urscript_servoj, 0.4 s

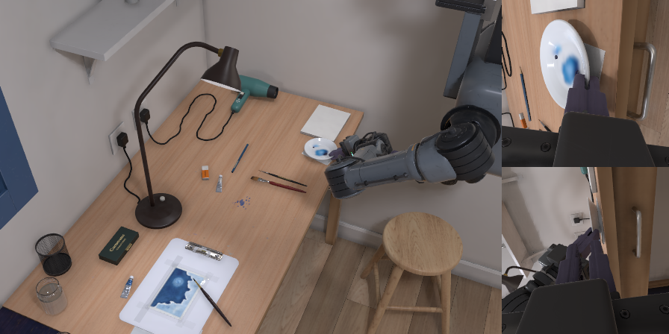R joints -50 10 -14 102 22 38 99, 262 -230 784, 100 0 0, 0 0 -100, 14. L joints 52 -1 -112 82 4 -70 7, 431 -171 777, 73 -23 -64, -61 19 -77, 4. Torso joints 428. Base. Camera 71 1325 2139, 30 -66 -68, -91 -41 -1
servoj([-0.8713, 0.1748, -0.2522, 1.7818, 0.3753, 0.6576, 1.7237]) # right
rq_move(218) # right
servoj([0.9114, -0.0232, -1.9521, 1.4384, 0.0675, -1.2209, 0.1253]) # left
rq_move(245) # left
set_torso([0.428])
set_base([0.000, 0.000, 0.0000])

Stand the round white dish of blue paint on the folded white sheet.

servoj([0.9133, -0.0299, -1.9676, 1.4249, 0.0791, -1.2156, 0.1298]) # left
rq_move(204) # left
